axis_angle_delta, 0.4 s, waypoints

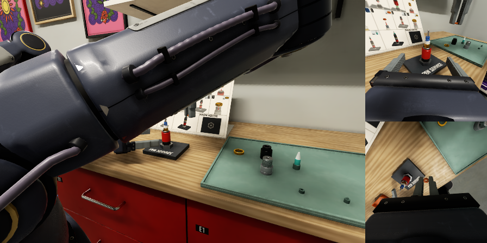R 521 -198 153, -1 0 -100, -60 -80 0, 13. L 502 -61 64, 73 -68 -9, -68 -73 0, 110. Base. Camera 16 -403 288, 87 40 -29, 41 -91 -3

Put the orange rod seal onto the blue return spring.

right position: 1.6 7.4 -0.1; rotation: 0.63 -0.77 0.04 0.2; gripper: 1.1
left position: 0.0 0.0 0.0; rotation: -0.55 -0.83 -0.11 0.1
base: 0.0 0.0 0.0
